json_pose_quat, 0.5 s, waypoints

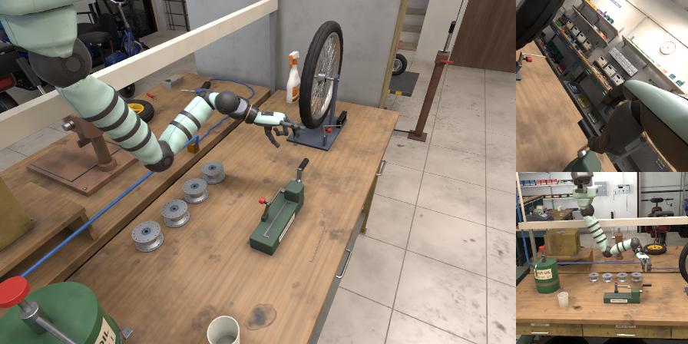R 323 453 220, 45 5 -89, 78 45 42, 51, tips 15 14 124, 23 80 126, 5 80 125, -11 38 58, -45 124 83. Base. Camera 706 -398 825, -40 68 -62, 88 48 -4
{"arm": {"position": [0.323, 0.453, 0.220], "rotation": [0.184, 0.503, 0.833, 0.142], "gripper": 0.051, "thumb": [0.015, 0.014, 0.124], "index": [0.023, 0.080, 0.126], "middle": [0.005, 0.080, 0.125], "ring": [-0.011, 0.038, 0.058], "little": [-0.045, 0.124, 0.083]}, "base": [0.000, 0.000, 0.000]}

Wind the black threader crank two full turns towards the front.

{"arm": {"position": [0.313, 0.449, 0.226], "rotation": [0.183, 0.490, 0.840, 0.145], "index": [0.024, 0.079, 0.126]}}
